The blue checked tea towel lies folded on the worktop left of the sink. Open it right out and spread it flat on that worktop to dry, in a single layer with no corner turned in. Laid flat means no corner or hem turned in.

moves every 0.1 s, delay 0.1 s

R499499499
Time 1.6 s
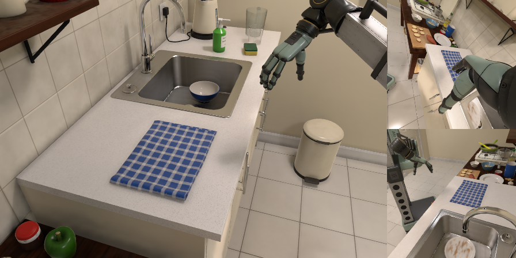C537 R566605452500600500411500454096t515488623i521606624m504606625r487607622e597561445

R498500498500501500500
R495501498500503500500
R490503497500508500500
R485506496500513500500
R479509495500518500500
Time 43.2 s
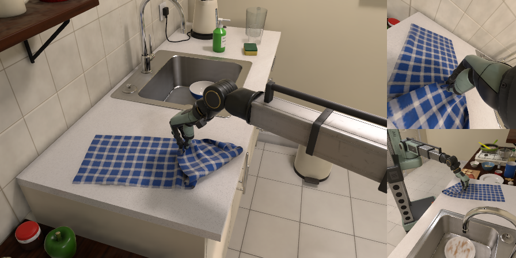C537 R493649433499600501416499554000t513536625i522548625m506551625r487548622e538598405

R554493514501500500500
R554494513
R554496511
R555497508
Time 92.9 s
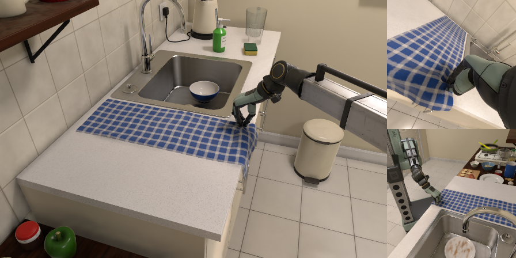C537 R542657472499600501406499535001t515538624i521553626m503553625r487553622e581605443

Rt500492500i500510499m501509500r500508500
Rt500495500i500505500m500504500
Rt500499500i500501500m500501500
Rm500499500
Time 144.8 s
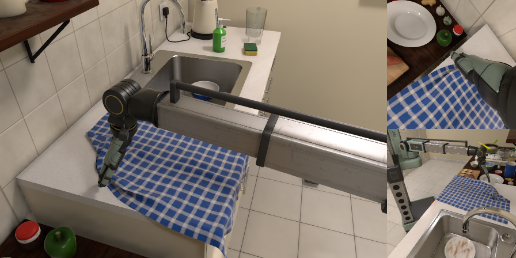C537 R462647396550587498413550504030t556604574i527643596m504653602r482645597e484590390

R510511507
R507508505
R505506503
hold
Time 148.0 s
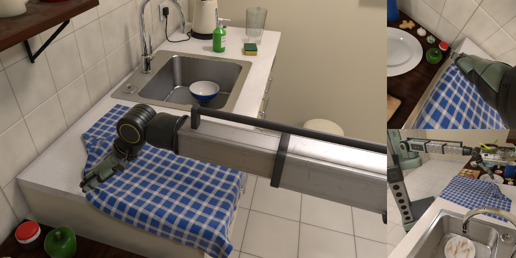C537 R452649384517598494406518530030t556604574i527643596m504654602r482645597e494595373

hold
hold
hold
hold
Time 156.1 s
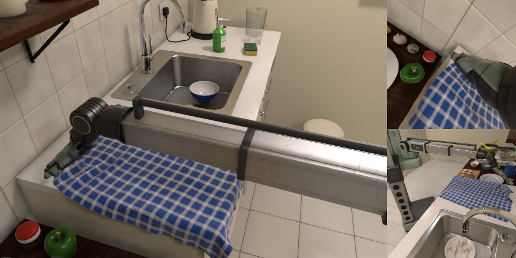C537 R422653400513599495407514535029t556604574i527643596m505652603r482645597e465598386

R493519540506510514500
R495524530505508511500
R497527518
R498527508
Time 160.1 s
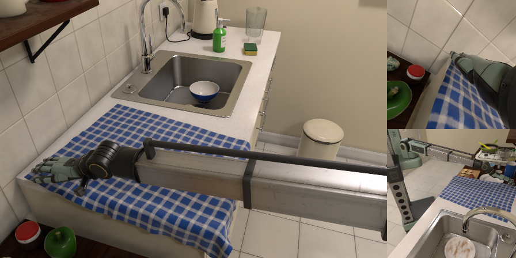C537 R411663401474596512413471540029t556604574i527643596m505651604r482645597e473619379

R569493518497508494500
R570493519497508494500
R570494518497508494500
R571493519497508494500
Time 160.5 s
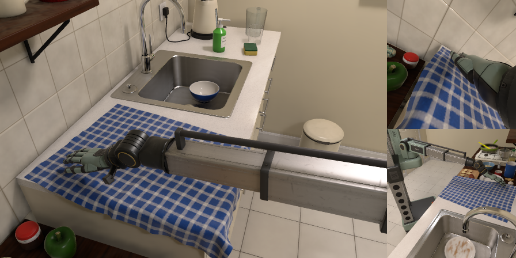C537 R431661407480597511415477547030t556604574i527643596m504653602r482645597e490615382

R570493518497508494500
R570493519497508494500
R570493518497508494500
R570494519496508495500
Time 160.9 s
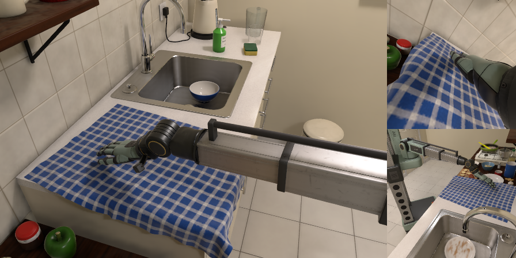C537 R453659413487599509418484555030t556604574i527643596m504653602r482645597e507611385

R571494518496507495500
R571494519496507495500
R570494518496507494500
R570494518496508494500
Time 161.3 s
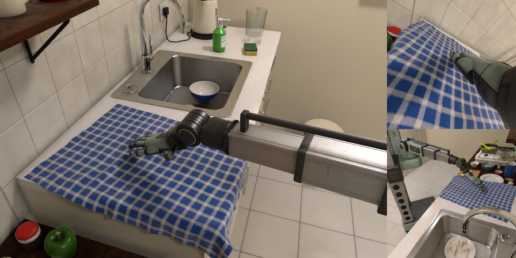C537 R475657419492600505422491562030t556604574i527643596m504653602r482645597e524607389

R570493519496508494500
R570493519496508495500
R570493519496508495500
R570494519496508495500
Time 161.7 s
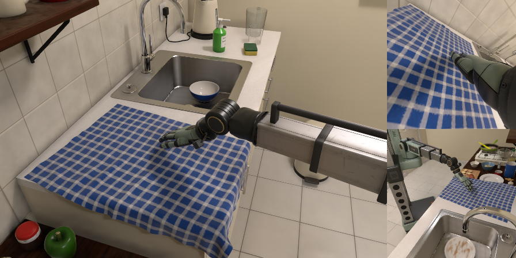C537 R497656425498600501427498568030t556604574i527643596m504653602r482645597e541604393

R570494519496508495500
R568496518496508495500
R562498516496507496500
R549504513497505497500
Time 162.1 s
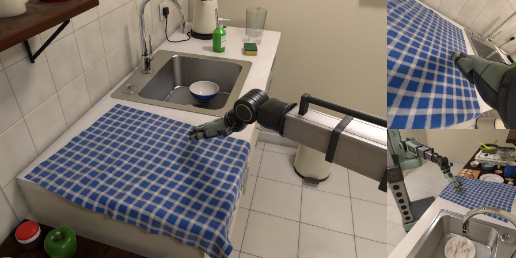C537 R519654431503600497433504574030t556604574i527643596m504653602r482645597e557601397

R534511509498504497500
R519519505499502498500
R509523502
R503521500
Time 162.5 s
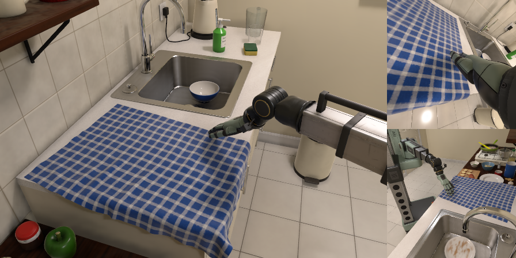C537 R532657434505600494437508577030t556604574i527643596m504653602r482645597e566602400

R500516499
R500510499
hold
hold
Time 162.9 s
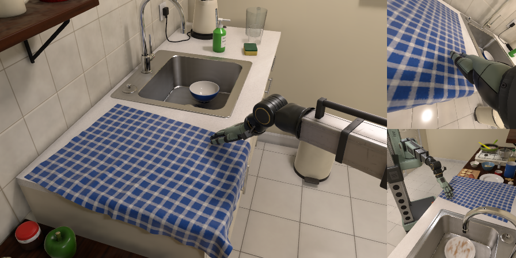C537 R533662434506600493437509577030t556604574i527643596m504654601r482645597e567607400

hold
Rm500498502
hold
R499500500m500497503
R499500502
R499500506m500497504
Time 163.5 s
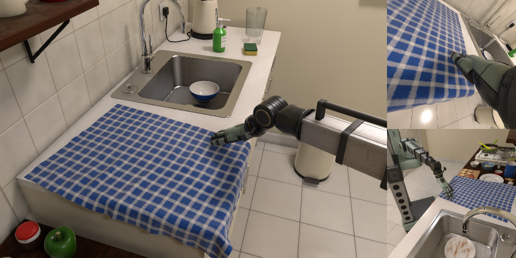C537 R533663434505600494437508577030t556604574i527643596m504655600r482645597e567607400

R498501512499501499500
R497501518499502499500
R497501523499503499500m499497504
R497501526
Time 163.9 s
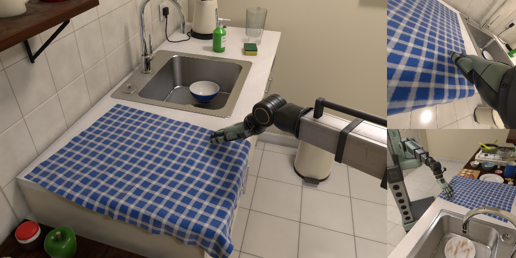C537 R532663437505600494438508578030t556604574i527643596m505655601r482645597e566607402

R497501528499503500500m499496505
R496501528499503499500
R496501528499503499500m498496504
R497501526499503499500
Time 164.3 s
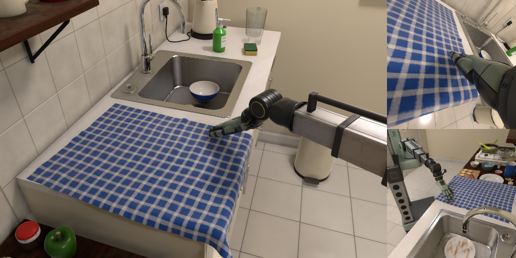C537 R531663445505600494440507579030t556604574i527643596m505654601r482645597e565608409

R498501522m498496504
R498502516
R498502510
hold
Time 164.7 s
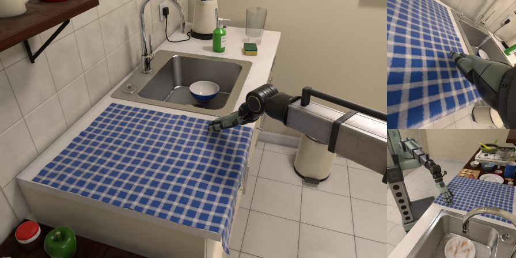C537 R531663452504600494442507581030t556604574i527643596m504653602r482645597e563608416

R499501502498501499500m499496504
R500501500
hold
hold
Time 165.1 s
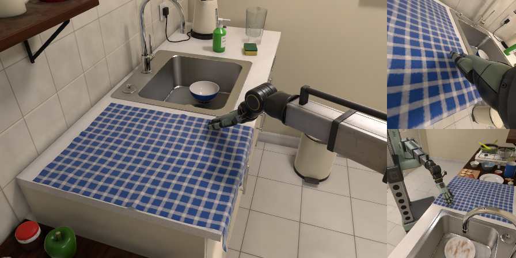C537 R530663454504600494442507581030t556604574i527643596m504653602r482645597e563608417

hold
hold
hold
hold
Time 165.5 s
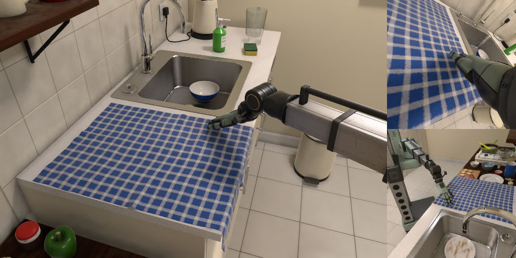C537 R530663454504600494442508581030t556604574i527643596m505653602r482645597e563608417

hold
hold
hold
Rm498496504
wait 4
R500497499
R499491499m498497505
R497481499499500499500
R493474499
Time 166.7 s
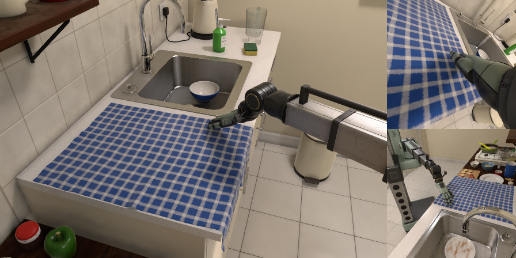C537 R530662453505600493442508581029t556604574i527643596m504652603r482645597e563607417

R480473498500498500500m501502498
R466477497500497500500
R449486495500495500500m502504495
R437492495501494500500
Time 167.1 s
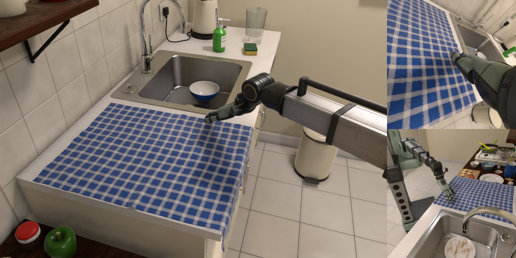C537 R526655453505600493441509580029t556604574i527643596m503652604r482645597e559601417

R429497494501493501500
R426499494501492501500
R425500493501492501500
R425501493500492501500
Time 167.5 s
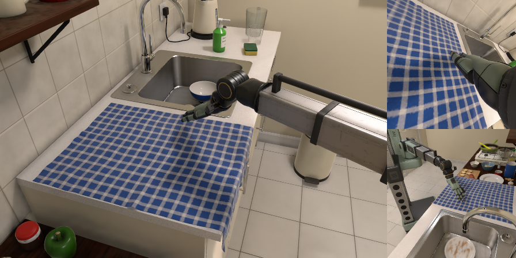C537 R506653452505600494436508576029t556604574i527643596m505653603r482645597e542599418

R426501493500492501500
R426500493500493501500
R426500493501493501500
R426500493501493501500
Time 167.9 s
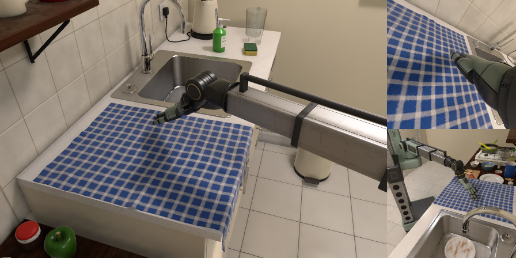C537 R484653450505600495430508571029t556604574i527643596m505653603r482645597e522600419

R425500493501492501500
R426500493501492501500
R429501493501493501500
R434503493500493501500
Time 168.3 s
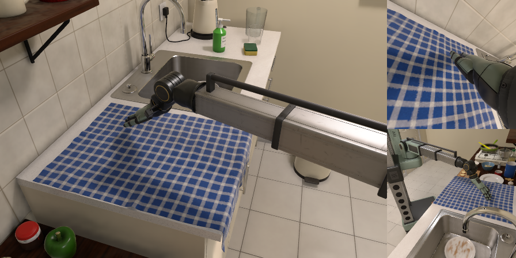C537 R461654448505600496424506565029t556604574i527643596m505653603r482645597e502600420

R448509495500495501500
R463515496500496501500
R480521498
R491523499
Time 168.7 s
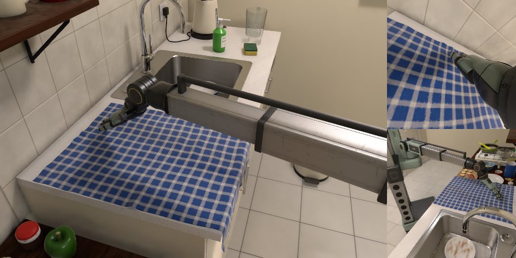C537 R443656446505600497420506560029t556604574i527643596m505653603r482645597e486603420

R497521499
R499516499
hold
R500504499
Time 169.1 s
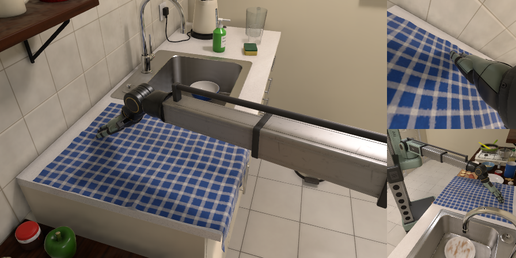C537 R441663446504600497420506559030t556604574i527643596m505653603r482645597e484609421

Rm500501498
hold
Rm500501498
hold
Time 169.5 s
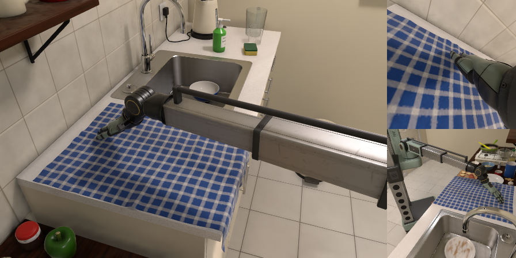C537 R441664446503600498420504559030t556604574i527643596m505655601r482645597e484610420

hold
R498502500500500500500m499500497
R496503502501500501500
R492506504503500504500m499501497
R489508506505500507500m500499500
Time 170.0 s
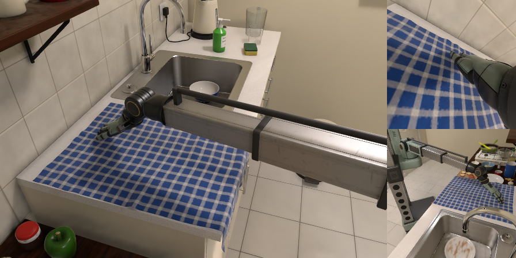C537 R440665446503600498420503559031t556604574i527643596m504655598r482645597e484610420

R486510507507500509500m500500501
R485512507509500511500m501499503
R484513507509500512500m501499503
R484514508509500513500m501497505
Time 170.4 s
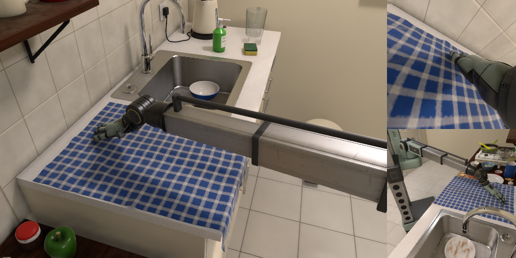C537 R436668449493600505420491559031t556604574i527643596m504656598r482645597e484616420

R484514508509499512500m500496505
R485514507509499512500
R488512506507500509500m500496505
R491510504505500507500
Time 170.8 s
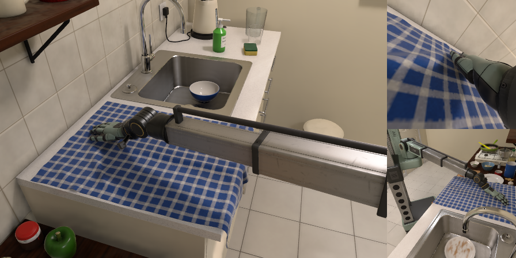C537 R431671452480597515422475557030t556604574i527643596m504654601r482645597e485624418

Rm501496504
Rm501496505
R498502500m501496505
Rm501496505
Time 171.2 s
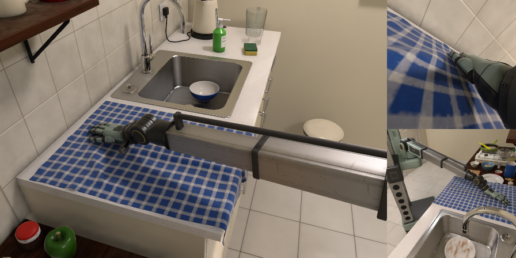C537 R429673453474595519424468556030t556604574i527643596m504655601r482645597e486629418

Rm501496504
Rm501495505
Rm501495504
Rm501495505
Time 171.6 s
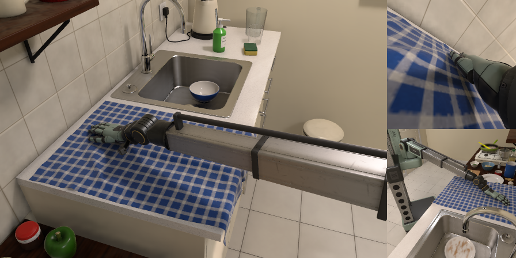C537 R429673453474595519424468556030t556604574i527643596m504654601r482645597e486629418

Rm501495505
hold
Rm501495506
hold
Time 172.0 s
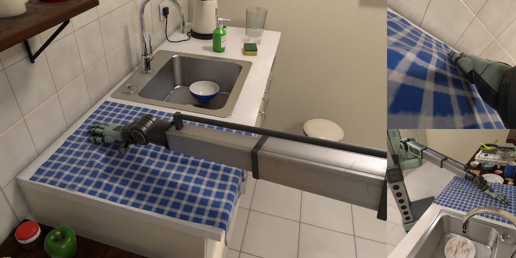C537 R428673453474595519424468556030t556604574i527643596m504654601r482645597e485629418

hold
Rm500494506
hold
hold
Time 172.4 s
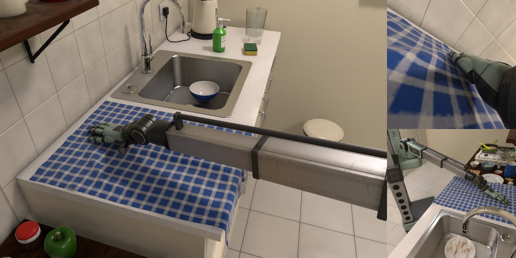C537 R429673453474595519424468556030t556604574i527643596m504654601r482645597e486629418

hold
Rm501494507
hold
hold
hold
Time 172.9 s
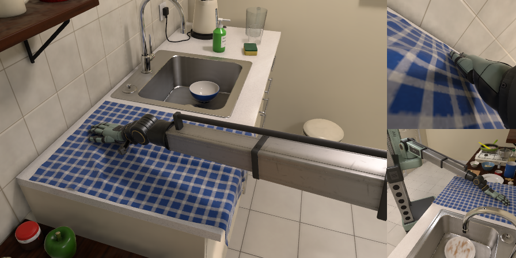C537 R428673453474595519424468556030t556604574i527643596m504654601r482645597e485629418

hold
hold
R500496499
R500490499
R502478496498500497500
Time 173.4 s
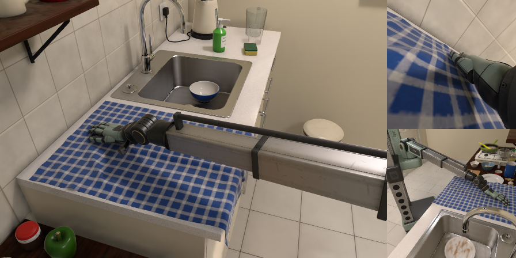C537 R429673453474595519424468556030t556604574i527643596m504653602r482645597e486629418

R504467492497499495500
R508457484494498492500m500500501
R512455478492497489500m499504496
R512460477492497489500m499505495
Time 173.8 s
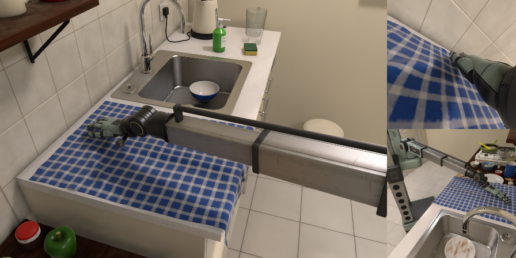C537 R429667452477596517423471556027t556604574i527643596m505648608r482645597e485621417

R511469480493498491500
R507481487496499494500m500503496
R504489493m500502497
Rm500502497
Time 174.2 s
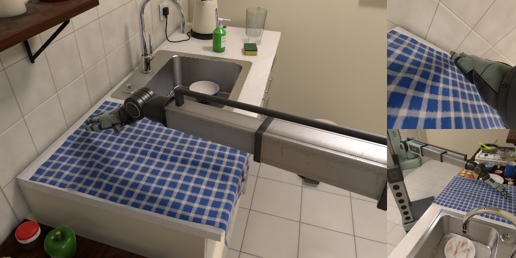C537 R433655445487599508419485556030t556604574i527643596m504653603r482645597e486607415

Rm500503497
hold
Rm500502498
R499499498m500501498
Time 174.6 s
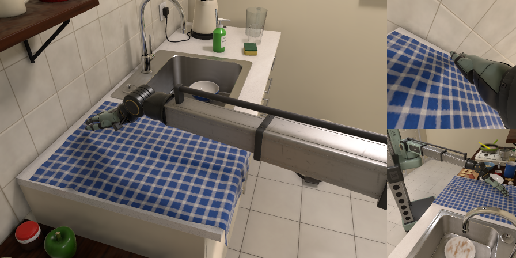C537 R434654444489599508418486556030t556604574i527643596m504654602r482645597e486606415

R497500493500499500500
R494501484500498500500m500502498
R489503469499496499500m500501498
R483505455499495499500
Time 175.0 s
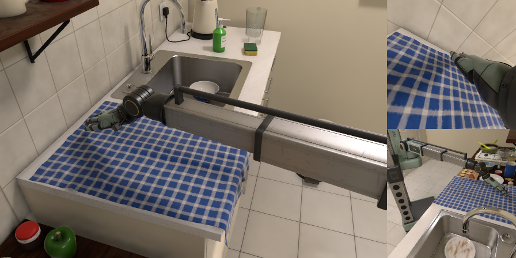C537 R433654443489599508418486555029t556604574i527643596m504652604r482645597e485606414

R479506443499494498500m500502498
R477507438499493498500
R477508438499493498500m500503497
R478510443499494499500m500502497
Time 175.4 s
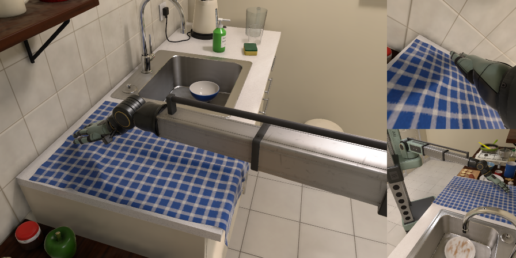C537 R429656431490599507415488551029t556604574i527643596m504652604r482645597e481607402

R483515455499495499500
R488519468m500500499
R494522483m500499501
R497524491
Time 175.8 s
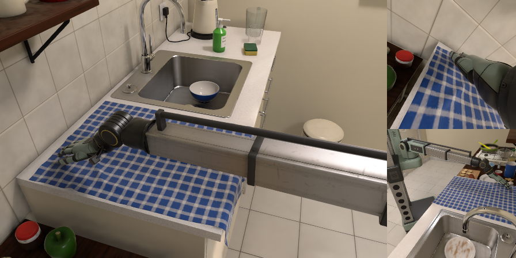C537 R422660413491599505412490546030t556604574i527643596m504654601r482645597e476610391

R499521496
R499516498
hold
R500504500
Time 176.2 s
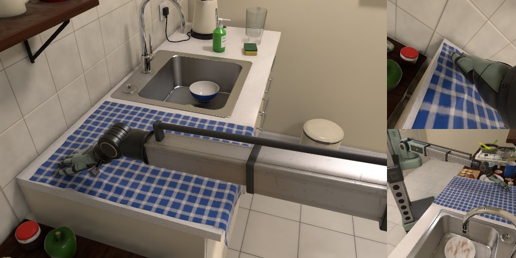C537 R422667411491599505411490545030t556604574i527643596m504653602r482645597e475616389

hold
hold
hold
Rm500497503
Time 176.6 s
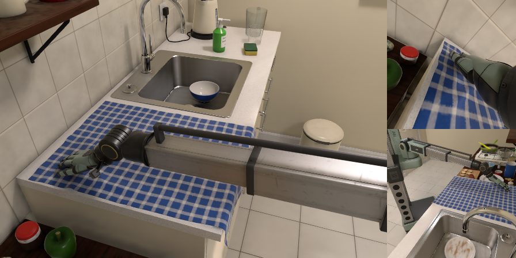C537 R422668411490599505411489545031t556604574i527643596m505655600r482645597e475617389

hold
R498501500m500497504
R495502500500500500500m500496504
R491503502501500501500m499496505
R486505503501499503500
R483506504502499503500m500496505
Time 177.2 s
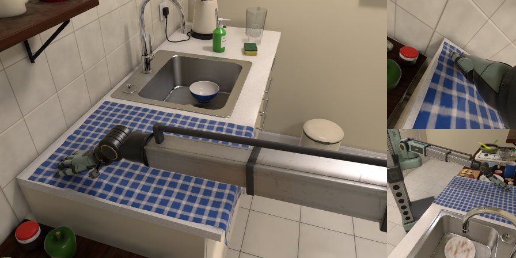C537 R421668411489599506412488545030t556604574i527643596m504654600r482645597e475618389

R481506505502499504500
R482506504502500503500
R485504504501500503500m501495505
R489497503
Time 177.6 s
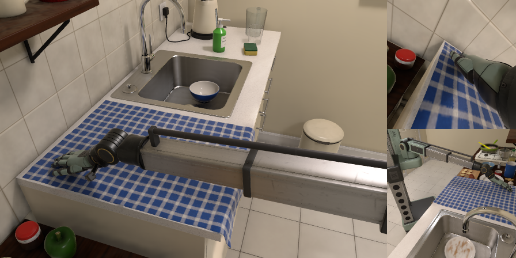C537 R415669413485598508412483544030t556604574i527643596m504654601r482645597e472621390

R493489502m501495506
R496478501
R498470500
R499470499m500502498
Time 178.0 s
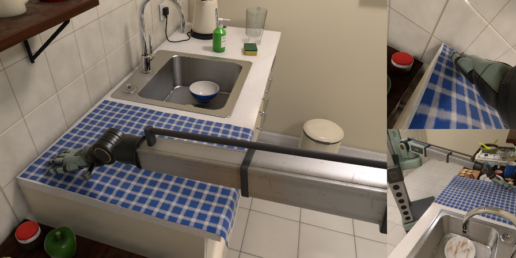C537 R413668413483598508412481544028t556604574i527643596m504650606r482645597e470620391

R500476499m500503496
R500484499m500503496
hold
Rm500501499
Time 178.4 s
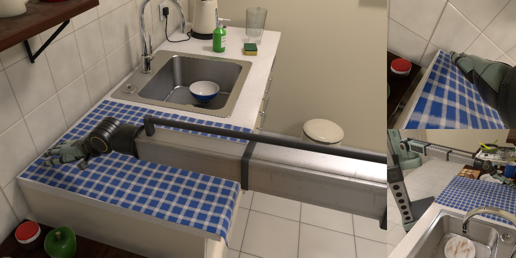C537 R412660413483598508412481544029t556604574i527643596m505652604r482645597e470613391

hold
hold
hold
hold
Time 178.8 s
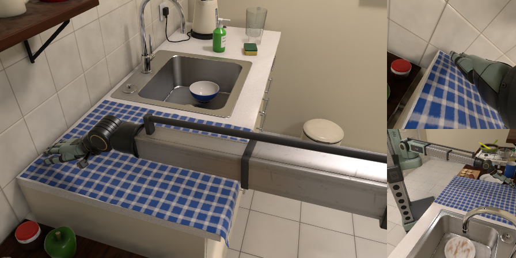C537 R412659413483598508412481544030t556604574i527643596m505653602r482645597e470612391

hold
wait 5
R505497497
R511494494500500499500
R522488489499500497500
